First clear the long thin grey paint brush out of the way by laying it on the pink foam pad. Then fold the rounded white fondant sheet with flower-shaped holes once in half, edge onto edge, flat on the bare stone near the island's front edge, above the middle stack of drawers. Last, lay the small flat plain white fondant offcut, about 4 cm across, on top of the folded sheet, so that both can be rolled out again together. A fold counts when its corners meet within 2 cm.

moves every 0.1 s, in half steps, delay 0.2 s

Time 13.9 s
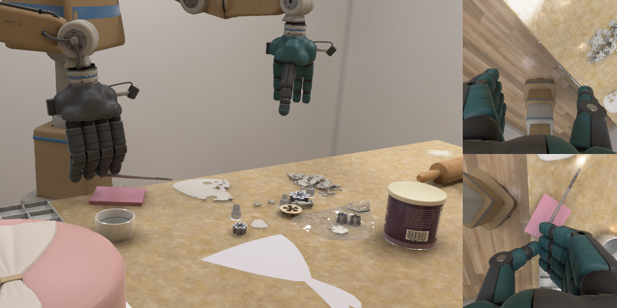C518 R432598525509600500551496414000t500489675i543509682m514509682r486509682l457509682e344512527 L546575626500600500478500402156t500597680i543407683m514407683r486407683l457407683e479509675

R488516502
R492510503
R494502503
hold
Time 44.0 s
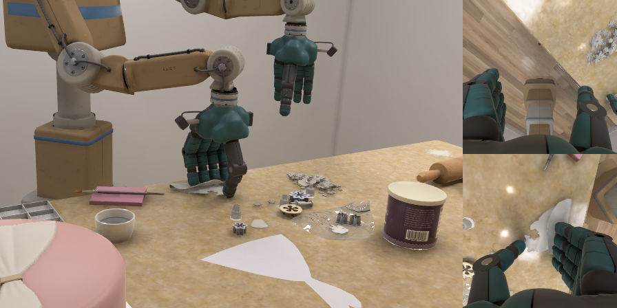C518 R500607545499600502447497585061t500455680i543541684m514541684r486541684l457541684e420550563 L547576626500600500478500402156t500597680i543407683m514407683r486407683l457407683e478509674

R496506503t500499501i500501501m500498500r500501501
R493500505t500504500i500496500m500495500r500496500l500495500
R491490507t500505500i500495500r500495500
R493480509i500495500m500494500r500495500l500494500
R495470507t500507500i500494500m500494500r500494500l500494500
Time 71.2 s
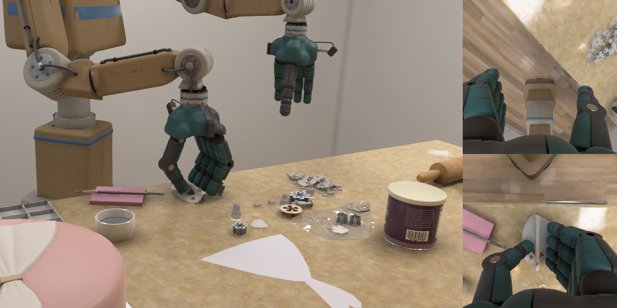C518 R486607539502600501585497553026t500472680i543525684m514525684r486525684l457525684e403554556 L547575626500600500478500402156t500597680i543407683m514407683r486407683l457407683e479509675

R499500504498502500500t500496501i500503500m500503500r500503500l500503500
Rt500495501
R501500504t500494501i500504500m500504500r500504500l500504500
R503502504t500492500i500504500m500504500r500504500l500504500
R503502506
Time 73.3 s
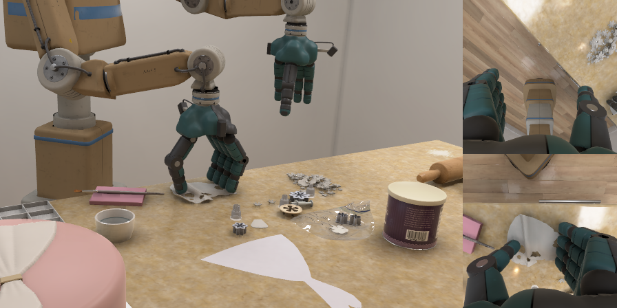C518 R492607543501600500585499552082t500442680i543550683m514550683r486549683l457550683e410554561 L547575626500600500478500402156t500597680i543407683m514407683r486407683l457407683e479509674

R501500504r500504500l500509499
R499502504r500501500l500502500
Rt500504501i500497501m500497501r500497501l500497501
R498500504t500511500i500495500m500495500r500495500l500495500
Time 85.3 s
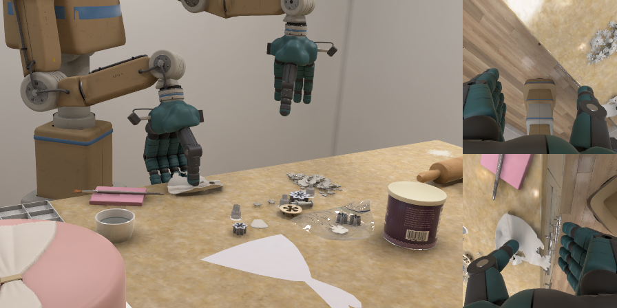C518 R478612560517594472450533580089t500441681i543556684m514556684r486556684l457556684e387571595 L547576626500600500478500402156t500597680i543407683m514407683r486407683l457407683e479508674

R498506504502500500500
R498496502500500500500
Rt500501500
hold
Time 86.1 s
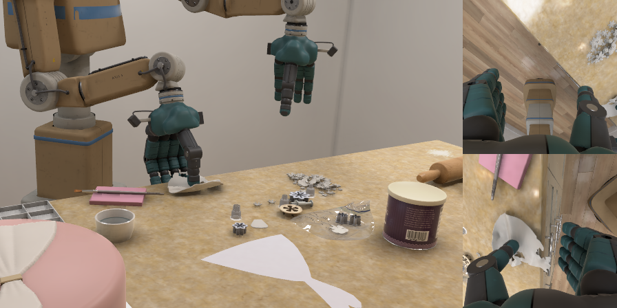C518 R478613560518594471450534580089t500441681i543556684m514556684r486556684l457556684e387571595 L547576626500600500478500402156t500597680i543407683m514407683r486407683l457407683e479508674

R498498504502500500500
R498500504t500503500i500497500m500497500r500497500l500497500
R500504502494500497500t500504500i500499500m500499500r500499500l500499500
R500508500487500492500t500502501
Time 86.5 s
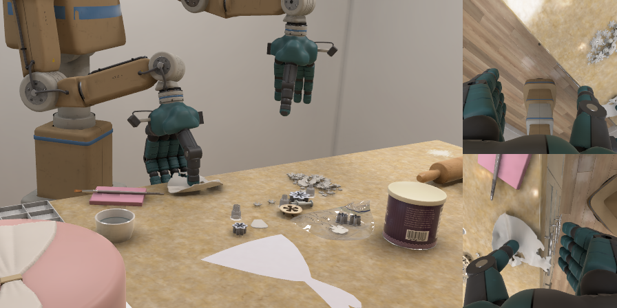C518 R478613560518595473450533580089t500441680i543556684m514556684r486556684l457556684e387571594 L547576626500600500478500402156t500597680i543407683m514407683r486407683l457407683e479508674

R500506500487500492500t500505501i500496500m500496500r500496500l500496500
R500502498489500493500t500503501i500499500m500499500r500499500l500499500
R501502496489500493500t500501500
R501502496489500493500t500505500i500495500m500495500r500495500l500495500
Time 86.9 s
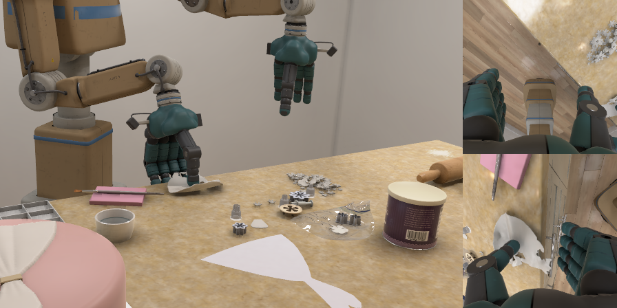C518 R478614560522591465452541578083t500444680i543553684m514553684r486553684l457553684e384572602 L547575626500600500478500402156t500597680i543407683m514407683r486407683l457407683e479508674

R502500498489500493500t500505500
R502500498489500495500t500505500i500492500m500492500r500492500l500492500
R500498500489500495500t500505500i500495500m500495500r500495500l500495500
R498498502491500493500t500508500i500495500m500495500r500495500l500495500
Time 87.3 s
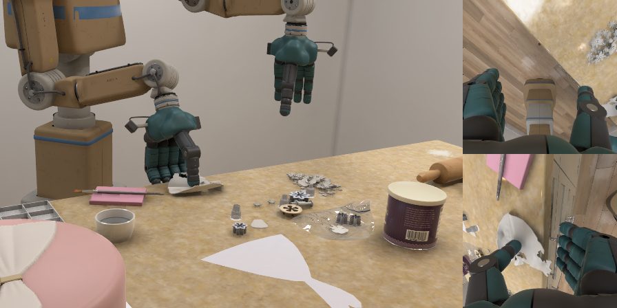C518 R479615558527587458455550574075t500448680i543549684m514549684r486549684l457549684e381572607 L547575626500600500478500402156t500597680i543407683m514407683r486407683l457407683e479508674

R497498506491500493500t500505500i500495500m500495500r500495500l500495500
R495496509493500495500t500508500i500495500m500495500r500495500l500495500
R495494509494500497500t500505500i500495500m500495500r500495500l500495500
R495494507t500508500i500495500m500495500r500495500l500495500 L493496505
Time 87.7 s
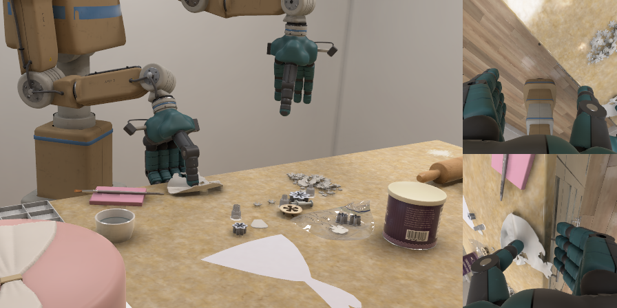C518 R479615558530582452457557570065t500452680i543543684m514543684r486543684l457543684e379572614 L547576626500600500478500402156t500597680i543407683m514407683r486407683l457407683e479508674

R495494507t500505500i500495500m500495500r500495500l500495500
R495492507502500500500t500505500i500495500m500495500r500495500l500495500
R495492505t500505500i500495500m500495500r500495500l500495500
R497492506502500502500t500509500i500495500m500495500r500495500l500495500
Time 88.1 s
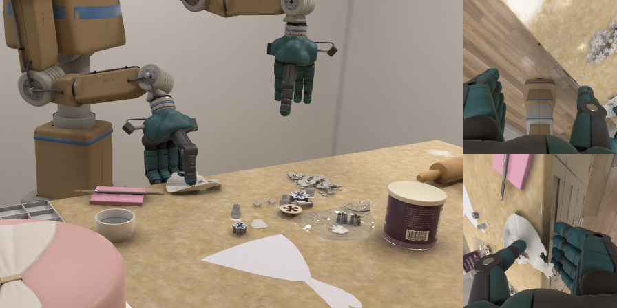C518 R478614559531581450457558569053t500458681i543537684m514537684r486537684l457537684e378571616 L547576625500600500478500402156t500597680i543407683m514407683r486407683l457407683e479507674

R497492506t500506500i500495500m500495500r500495500l500495500
R497492506502500500500t500506500i500495500m500495500r500495500l500495500
Rt500501500i500499500m500499500r500499500l500499500
Rt500504499i500499500m500499500r500499500l500499500
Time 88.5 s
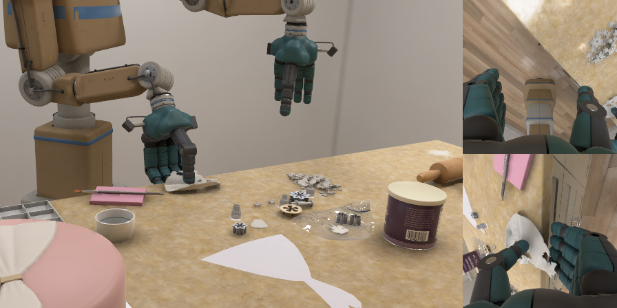C518 R478613560530582452457557570041t500464681i543531684m514531684r486531684l457531684e379571616 L547576625500600500478500402156t500597680i543407683m514407683r486407683l457407683e479507674

Rt500507498i500497499m500497499r500497499l500497499
R498496504t500509498
hold
R498498504i500498500m500498500r500498500l500498500
Ri500498500m500498500r500498500l500498500
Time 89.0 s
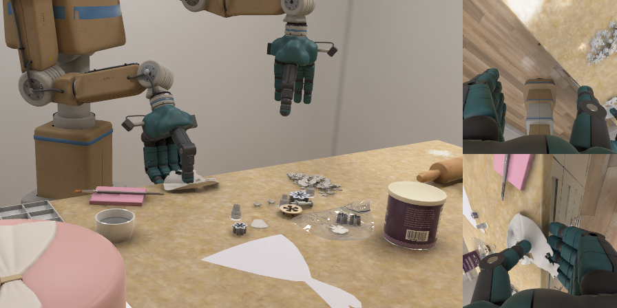C518 R478613560530582452457557570032t500470680i543527683m514527683r486527683l457527683e378571616 L547576625500600500478500402156t500597680i543407683m514407683r486407683l457407683e479507674

Rt500504499i500498500m500498500r500498500l500498500
R496502503t500505499i500498500m500498500r500498500l500498500
R495504505500500502500
R495502507502500502500
R495500507505500505500t500505499i500499500m500499500r500499500l500499500
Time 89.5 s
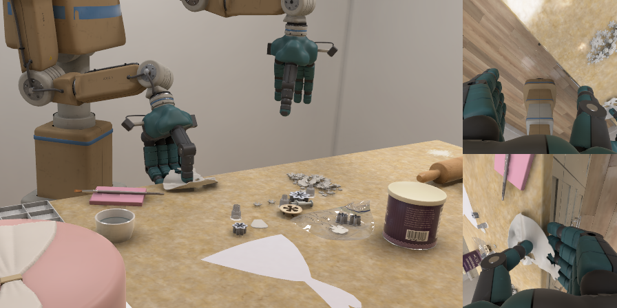C518 R478613560530582451457557570027t500471679i543525683m514525683r486525683l457525683e378571617 L547576626500600500478500402156t500597680i543407683m514407683r486407683l457407683e479507674

R495498505517500510500
R498496502526500515500
R500498498532500520500t500506499i500499500m500499500r500499500l500499500
R500498498533500522500
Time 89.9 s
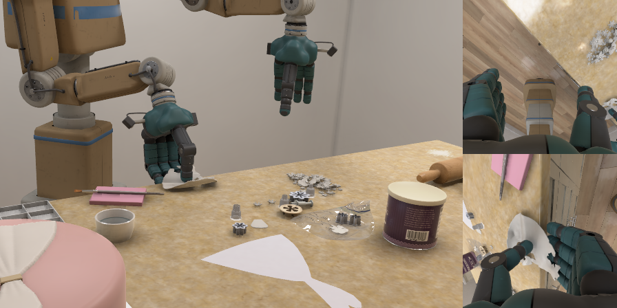C518 R477612561525588460454548575026t500472679i543524683m514524683r486524683l457524683e382572608 L547576626500600500478500402156t500597680i543407683m514407683r486407683l457407683e479507674

R500500498535498523500
R500502498537498523500
R503502494537500525500
R505504493537500525500
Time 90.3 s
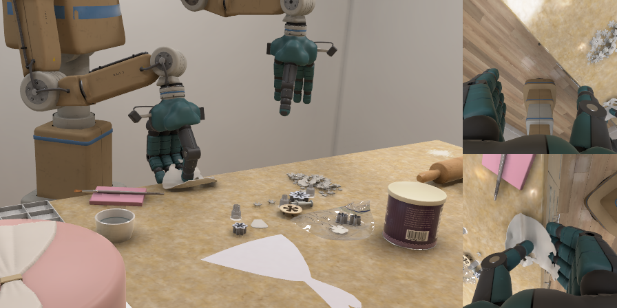C518 R478610560513597480449523583024t500473679i543523683m514523683r486523683l457523683e391569586 L547575626500600500478500402156t500597680i543407683m514407683r486407683l457407683e479507674

R505506489537498523500
R506508487539498523500i500499500m500499500r500499500l500499500
R508510485539500523500
R510512481537500523500t500499502
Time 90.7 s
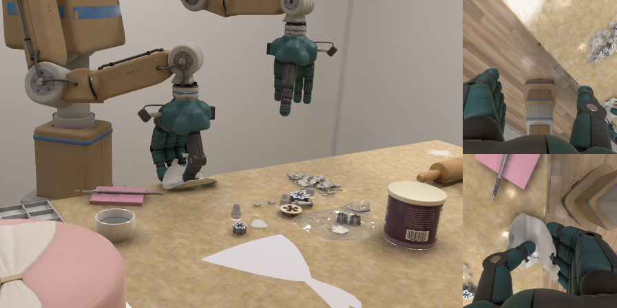C518 R480608557497600504447495585018t500479676i543523683m514523683r486523683l457523683e402560567 L547575626500600500478500402156t500597680i543407683m514407683r486407683l457407683e479507674

R510512481534500520500i500498500m500498500r500498500l500498500
R508514483530500518500t500495504
R505514489523502513500t500493504i500497500m500497500r500497500l500497500
R503514492515502508500t500492505i500497500m500497500r500497500l500497500
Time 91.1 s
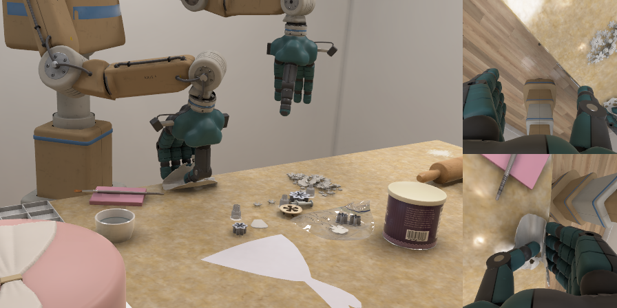C518 R482608553482594528450467580007t500489674i543522683m514522683r486522683l457522683e414550558 L547576626500600500478500402156t500597680i543407683m514407683r486407683l457407683e479507674

R501512496508500503500t500491505i500496500m500496500r500496500l500496500
Rt500491505
Ri500496499m500496499r500496499l500496499
Rt500491505i500496499m500496499r500496499l500496499
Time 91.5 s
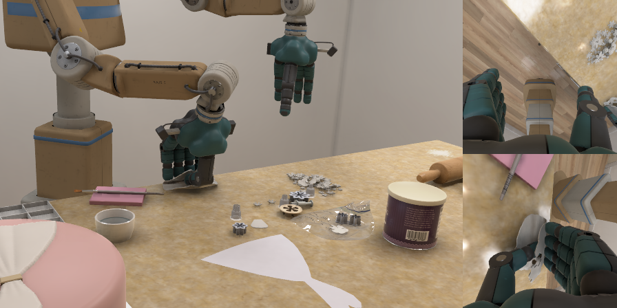C518 R483609552478591535451459577002t500492673i543520683m514520683r486520683l457520683e419547557 L547576626500600500478500402156t500597680i543407683m514407683r486407683l457407683e479507674

hold
R496504503
R493490509496502498500t500489506i500498500m500498500r500498500l500498500
R490478513495502495500t500486506i500501500m500501500r500501500l500501500
R490472513493502495500t500486506i500504501m500504501r500504501l500504501
R491474509493502495500t500487504i500505501m500505501r500505501l500505501
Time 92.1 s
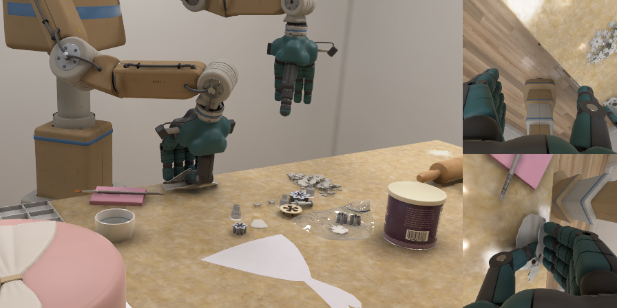C518 R483608553479592533452461578003t500488676i543518683m514518683r486518683l457518683e415548557 L547576625500600500478500402156t500597680i543407683m514407683r486407683l457407683e479508674

R495478505491500493500i500504500m500504500r500504500l500504500
R498482502489500493500i500503500m500503500r500503500l500503500
R502488496489500493500t500495500i500504500m500504500r500504500l500504500
R505494493489500495500
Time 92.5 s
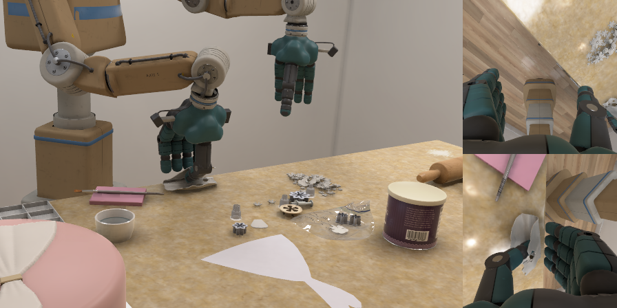C518 R482603554484595527450469581021t500475680i543522684m514522684r486522684l457522684e411551557 L547576625500600500478500402156t500597680i543407683m514407683r486407683l457407683e479508674

R505498491489500495500t500495500i500505500m500505500r500505500l500505500
R505500493487500492500i500503500m500503500r500503500l500503500
R500506498487500490500t500494500i500505500m500505500r500505500l500505500
R498508502485500490500t500496500i500502500m500502500r500502500l500502500
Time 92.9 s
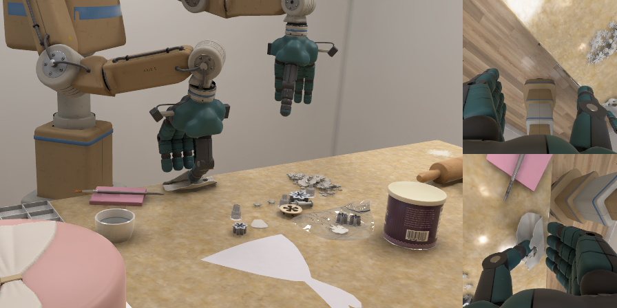C518 R483603551489598519449478583030t500471680i543527684m514527684r486527684l457527684e409552558 L547576625500600500478500402156t500597680i543407683m514407683r486407683l457407683e479508674

R498508504487500492500t500496500i500503500m500503500r500503500l500503500
R497502506493500495500
R498500504496500498500
R498498502498500500500
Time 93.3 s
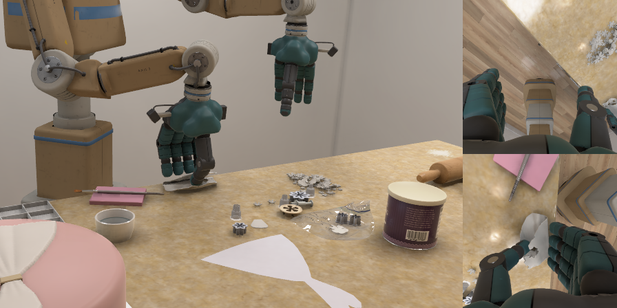C518 R483605551495599509448489585038t500467680i543530684m514530684r486530684l457530684e406555561 L547576625500600500478500402156t500597680i543407683m514407683r486407683l457407683e479508674

hold
hold
hold
R496498503498490498500
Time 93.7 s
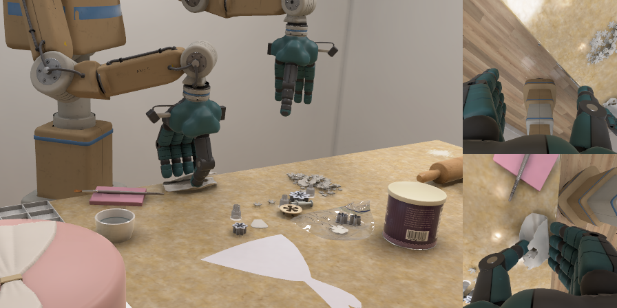C518 R483605551495600508448490585040t500466680i543531684m514531684r486531684l457531684e405556561 L547576625500600500478500402156t500597680i543407683m514407683r486407683l457407683e479508674

R496502503498482498500
R496504503500486500500
R498502502502494502500t500501500i500499500m500499500r500499500l500499500
R500500500t500503499i500498499m500498499r500498499l500498499
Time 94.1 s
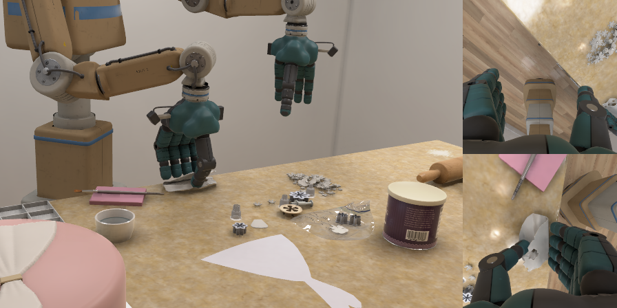C518 R483606551495600507441491580040t500466680i543531684m514531684r486531684l457531684e405556562 L547576625500600500478500402156t500597680i543407683m514407683r486407683l457407683e479508674

R500500500t500502500i500497500m500497500r500497500l500497500
R500500500502502502500t500501500i500499500m500499500r500499500l500499500
R500500498t500503500i500498500m500498500r500498500l500498500
R500500498502500502500t500504501i500496500m500496500r500496500l500496500
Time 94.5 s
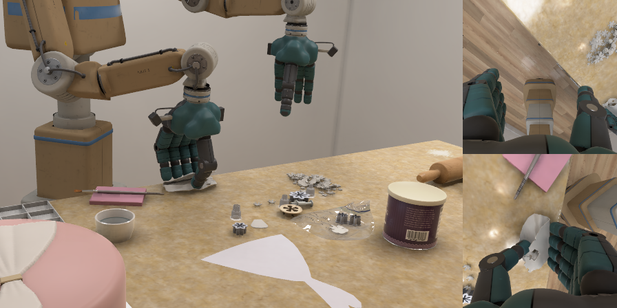C518 R483606550494599508441490580036t500468680i543529684m514529684r486529684l457529684e406555561 L547576625500600500478500402156t500597680i543407683m514407683r486407683l457407683e479508674

R500498498504500501500t500501500i500499500m500499500r500499500l500499500
R500498498504500502500t500503499i500498499m500498499r500498499l500498499
R500500498t500506498i500496499m500496499r500496499l500496499
R500500498502500502500
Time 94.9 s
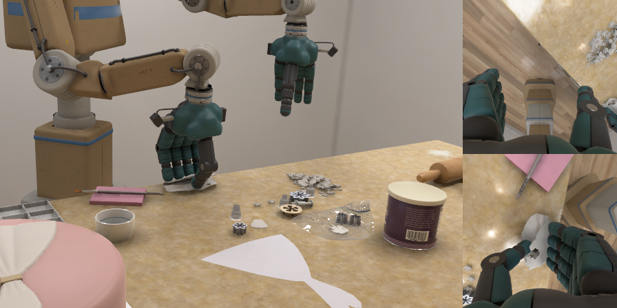C518 R484606549493599510441488580030t500471680i543527683m514527683r486527683l457527683e408554560 L547576625500600500478500402156t500597680i543407683m514407683r486407683l457407683e479508674

R500498498504500502500
R500498498504500502500
R500498498504500502500t500503500
hold
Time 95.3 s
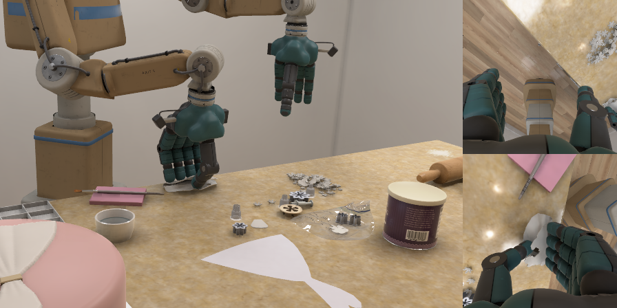C518 R485607549491599512441485579024t500475678i543524683m514524683r486524683l457524683e409553559 L547576625500600500478500402156t500597680i543407683m514407683r486407683l457407683e479508674

Rt500502500i500498500m500498500r500498500l500498500
Rt500502500
hold
R498498502498502500500t500504500i500497500m500497500r500497500l500497500
R496500503495502495500t500510497i500495499m500495499r500495499l500495499
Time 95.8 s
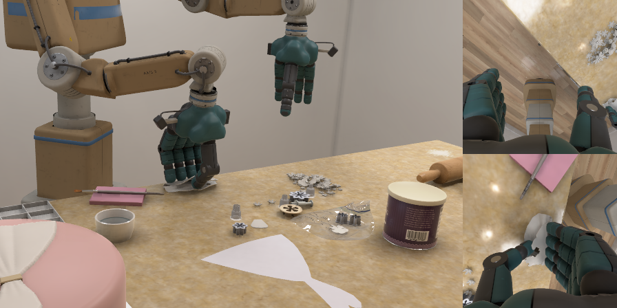C518 R485607548490599513441484579021t500476678i543523683m514523683r486523683l457523683e410552559 L547576625500600500478500402156t500597680i543407683m514407683r486407683l457407683e479508674

R496500503489502491500t500510497i500495499m500495499r500495499l500495499
R496500503485500488500t500505498i500498499m500498499r500498499l500498499
R498500500481500488500t500495501i500503500m500503500r500503500l500503500
R500500498480500485500t500487504i500507501m500507501r500507501l500507501
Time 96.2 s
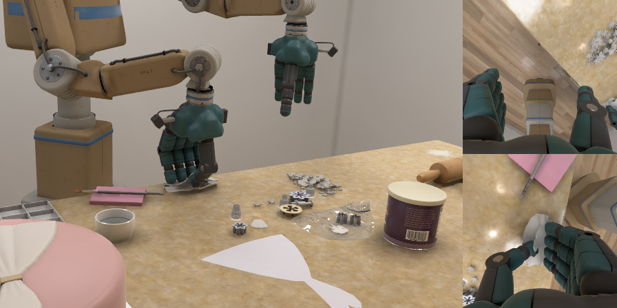C518 R485607548496600506441492580010t500484677i543520682m514520682r486520682l457520682e406555561 L547576625500600500478500402156t500597680i543407683m514407683r486407683l457407683e479508674

R500500500482500486500t500489503i500505501m500505501r500505501l500505501
R500500500483500488500t500488502i500508501m500508501r500508501l500508501
R500502500487500490500t500494501i500506501m500506501r500506501l500506501
R500502498491500493500t500491501i500510501m500510501r500510501l500510501
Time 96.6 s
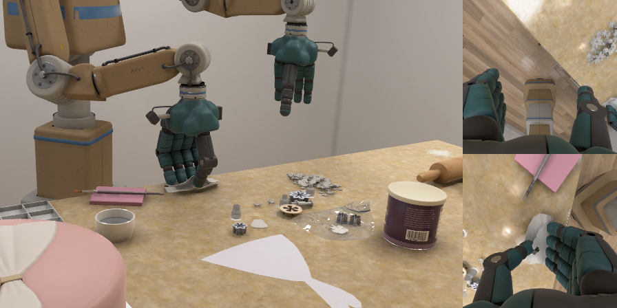C518 R485606548505600493441508580027t500473679i543526683m514526683r486526683l457526683e401559565 L547575625500600500478500402156t500597680i543407683m514407683r486407683l457407683e479508674

R500504498495500495500t500495501i500507501m500507501r500507501l500507501
R500504498t500492501i500511501m500511501r500511501l500511501
R500504498t500496501i500508501m500508501r500508501l500508501
Rt500494500i500510500m500510500r500510500l500510500
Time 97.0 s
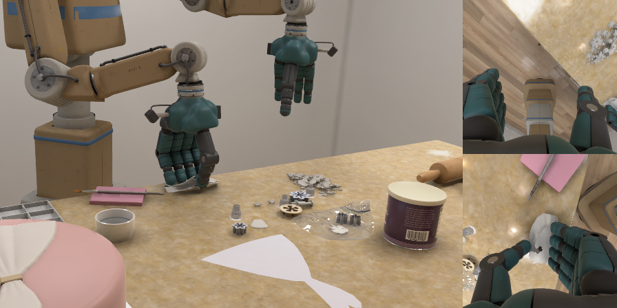C518 R486606546508599489441513580041t500467680i543533683m514533683r486533683l457533683e401560566 L547576625500600500478500402156t500597680i543407683m514407683r486407683l457407683e479507674

hold
R496504503
Ri500504501m500504501r500504501l500504501
R496504503498502498500
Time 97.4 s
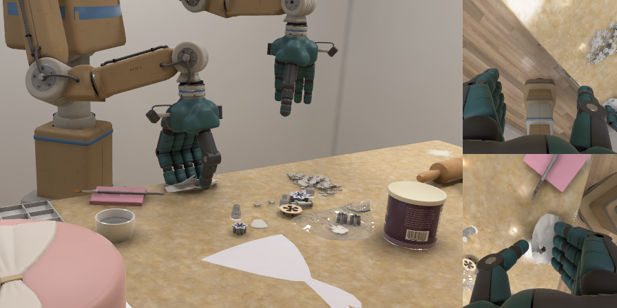C518 R487606546508599489441513580053t500461680i543540683m514540683r486540683l457540683e401560566 L547576625500600500478500402156t500597680i543407683m514407683r486407683l457407683e479508674

Ri500502501m500502501r500502501l500502501
Ri500501501m500501501r500501501l500501501
R495504505i500500501m500500501r500500501l500500501
R496494503i500499501m500499501r500499501l500499501
R498484502
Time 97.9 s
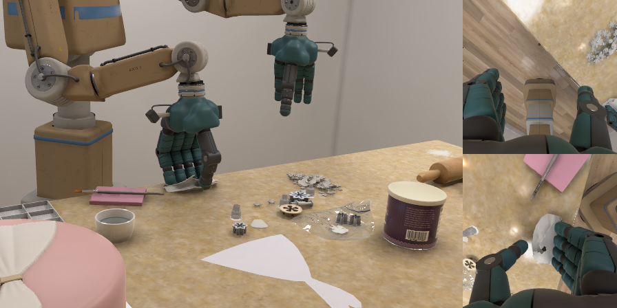C518 R487605546508599489441514580053t500461680i543539684m514539684r486539684l457539684e401560566 L547576625500600500478500402156t500597680i543407683m514407683r486407683l457407683e479508674

R503478494i500499500m500499500r500499500l500498500
R507476489i500498499m500497499r500497499
R510488487i500497499l500497499
R510500487
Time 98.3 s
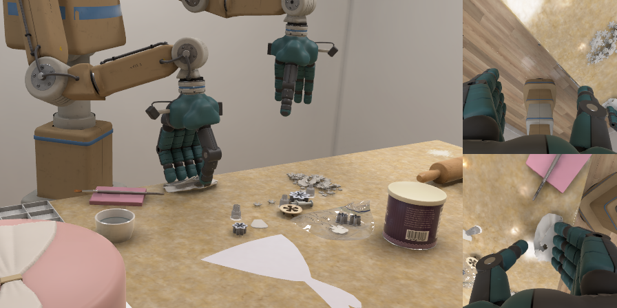C518 R487602544509599489442514580052t500461680i543538684m514538684r486538684l457538684e402559564 L547576625500600500478500402156t500597680i543407683m514407683r486407683l457407683e479508674

R507510491
R502514496
R498514502
R498510504
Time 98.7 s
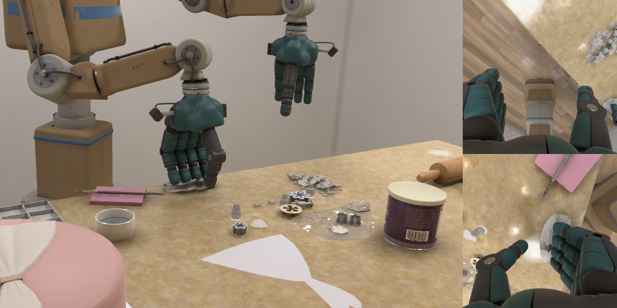C518 R489605542508599489442514580050t500461680i543537683m514537683r486537683l457537683e403558563 L547576625500600500478500402156t500597680i543407683m514407683r486407683l457407683e479508674

hold
R498502502
R498492500
R500480498
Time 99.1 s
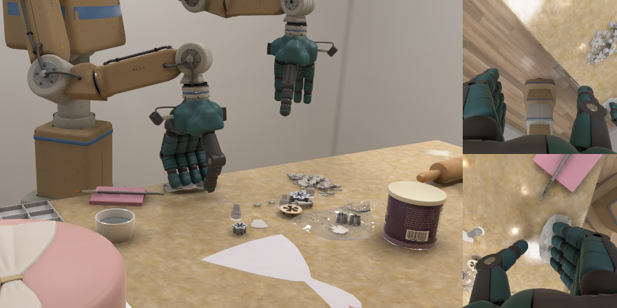C518 R489606542508599489442514580049t500461680i543536683m514536683r486536683l457536683e403558563 L547576625500600500478500402156t500597680i543407683m514407683r486407683l457407683e479508674

R507472491
R512470483
R517482478
R519496474
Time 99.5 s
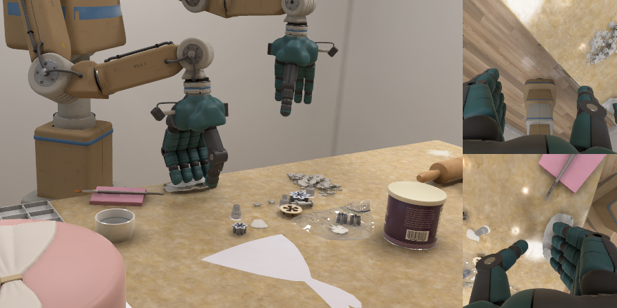C518 R491601540509599489442514580050t500461680i543536683m514536683r486536683l457536683e405556561 L547576625500600500478500402156t500597680i543407683m514407683r486407683l457407683e479508674

R512510481
R503518494
R498518502
R498514504 L489494509
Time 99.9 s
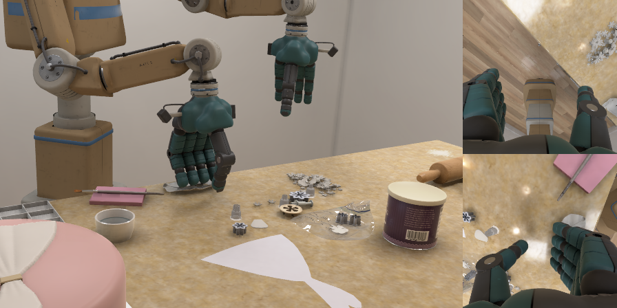C518 R494604535508599489442514580050t500461680i543536683m514536683r486536683l457536683e408554559 L548576625500600500478500402156t500597680i543407683m514407683r486407683l457407683e479508674

R498506504
R500500502
R506500501
R514498500
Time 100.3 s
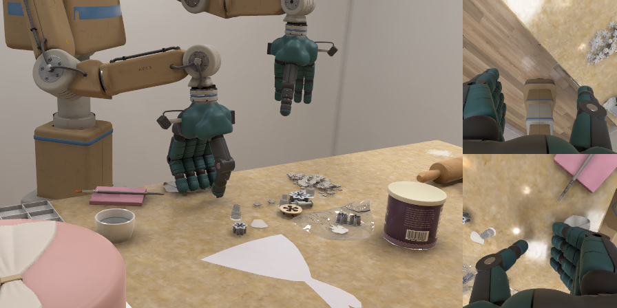C518 R494606535509599489442514580049t500461680i543536683m514536683r486536683l457536683e407554560 L547576626500600500478500402156t500597680i543407683m514407683r486407683l457407683e479508674

R523498497
R527498495m500501501l500501501
R525498495r500501501
R521498497
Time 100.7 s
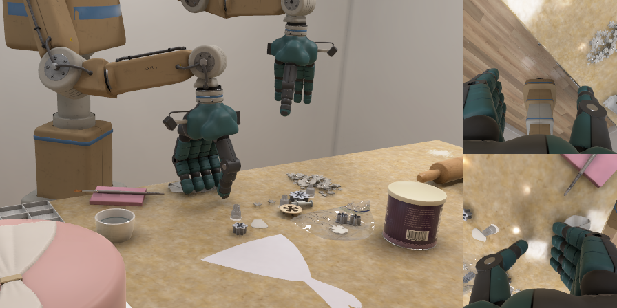C518 R500606534508599489442514580050t500461680i543536683m514536683r486536683l457536683e412552560 L547576625500600500478500402156t500597680i543407683m514407683r486407683l457407683e479508674

R512498500
hold
hold
R498490502t500503500i500497500m500497500r500497500l500497500
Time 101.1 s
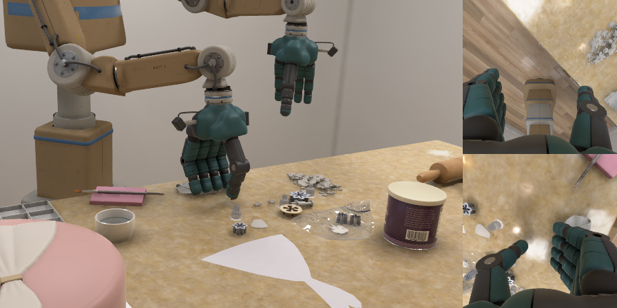C518 R502606534508599489442514580050t500461680i543537684m514537684r486537684l457537684e415551560 L547576625500600500478500402156t500597680i543407683m514407683r486407683l457407683e479508674

R498478502t500509500i500491500m500491500r500491500l500491500
R500462498498502498500t500512500i500487500m500487500r500487500l500487500
R505450495501504496500t500512500i500487500m500487500r500487500l500487500
R512454481501512492500t500512500i500493500m500493500r500493500l500493500
R522464469504520488500t500505500i500494500m500494500r500494500l500494500
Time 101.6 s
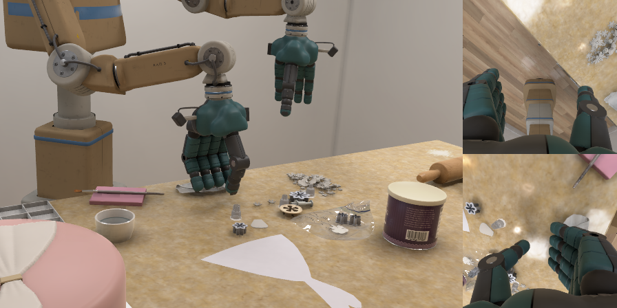C518 R502601533509599489443515581033t500468680i543527684m514527684r486527684l457527684e415550558 L547576625500600500478500402156t500597680i543407683m514407683r486407683l457407683e479508674

R528474457504526484500t500505500i500496500m500496500r500496500l500496500
R532478452505530480500t500502499i500498499m500498499r500498499l500498499
R535478450505530478500t500507498i500497499m500497499r500497499l500497499
R535478450505530478500t500501500i500499500m500499500r500499500l500499500
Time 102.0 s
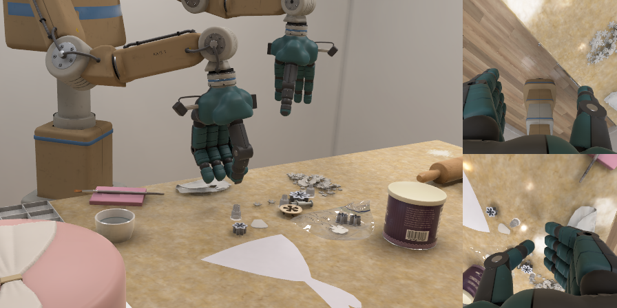C518 R508594525517598489458517589018t500476680i543520684m514520684r486520684l457520684e416544552 L547576625500600500478500402156t500597680i543407683m514407683r486407683l457407683e479509674

R535480450503530478500t500504499i500498500m500498500r500498500l500498500
R535482448503530480500t500507498i500496499m500496499r500496499l500496499
R537486448501530480500t500500501i500501500m500501500r500501500l500501500
R539490445499530478500i500501500m500501500r500501500l500501500
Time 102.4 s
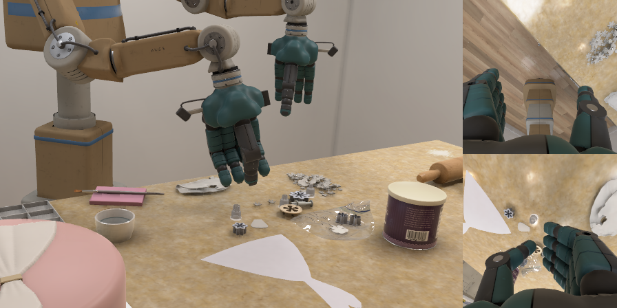C518 R516591513529595487482518597013t500479680i543518683m514518683r486518683l457518683e418539548 L547576625500600500478500402156t500597680i543407683m514407683r486407683l457407683e479509675

R539496445499530480500
R537502448498526482500
R527512465498518486500
R515520480497512492500
